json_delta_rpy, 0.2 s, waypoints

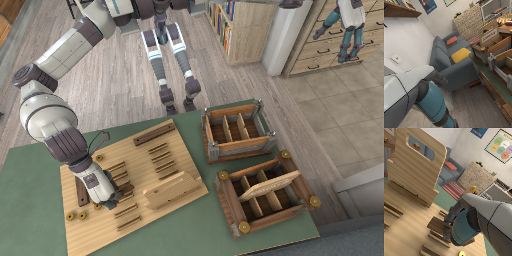R 853 -418 845, -1 0 -100, 100 10 -1, 3, tips 21 45 153, 33 69 155, 8 70 154. L 680 498 1046, 0 1 -100, -100 -1 0, 119, tips 21 14 152, 30 -130 154, 6 -130 154. Camera 1088 -155 1523, -49 11 -86, 34 94 -7

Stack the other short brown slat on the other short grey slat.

{"right": {"position": {"x": -1.8, "y": 20.5, "z": 35.6}, "rotation": {"roll": 0.0, "pitch": -0.3, "yaw": 3.5}, "grip": 0.00, "thumb": {"thumb_x": 3.4, "thumb_y": 20.7, "thumb_z": -7.6}, "index": {"index_x": -2.2, "index_y": -11.0, "index_z": -4.3}, "middle": {"middle_x": -0.5, "middle_y": -8.6, "middle_z": -3.9}}, "left": {"position": {"x": -0.1, "y": 0.2, "z": 0.1}}}
